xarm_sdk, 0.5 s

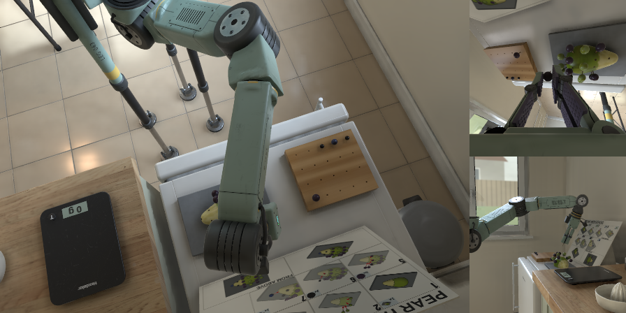R 773 -44 1004, -18 37 -91, -49 -83 -25, 16. Base. Camera 861 -132 1699, -30 14 -94, 59 81 -6
arm.set_servo_cartesian([772.8, -44.3, 1004.1, -164.9, 19.5, -25.4])
arm.set_gripper_position(112)
base.move(0.0, 0.0, 0.0)

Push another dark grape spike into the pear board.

arm.set_servo_cartesian([755.7, -127.1, 985.0, -170.7, 28.2, -44.3])
arm.set_gripper_position(79)
